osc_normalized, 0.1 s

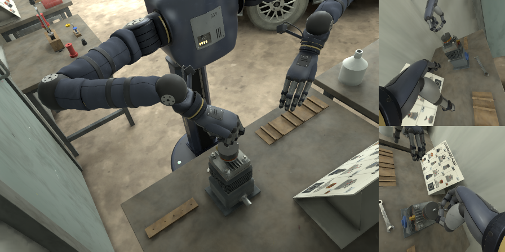R 490 -204 293, 2 2 -100, 67 74 3, 2, tips 18 34 106, 19 58 108, 7 44 65, -10 41 58, -21 41 52. L 440 76 247, 3 -19 -98, -47 87 -18, 96, tips 15 14 122, 21 -109 123, 4 -109 124, -13 -109 121, -28 -107 100. Base. Camera 896 -456 894, -63 25 -74, 52 84 -16

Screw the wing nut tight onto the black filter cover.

[0.005, -0.001, -0.019, 0.000, 0.000, 0.000, 1.00, 0.000, 0.000, 0.000, 0.000, 0.000, 0.000, 0.000, 0.000, 0.000, 0.000, 0.000, 0.000, 0.000, 0.000, 0.000, 0.000, 0.000, 0.000, 0.000, 0.000, 0.000, -1.00, 0.000, 0.000, 0.000, 0.000, 0.000, 0.000, 0.000, 0.000, 0.000, 0.000, 0.000, 0.000, 0.000, 0.000, 0.000, 0.000, 0.000, 0.000]
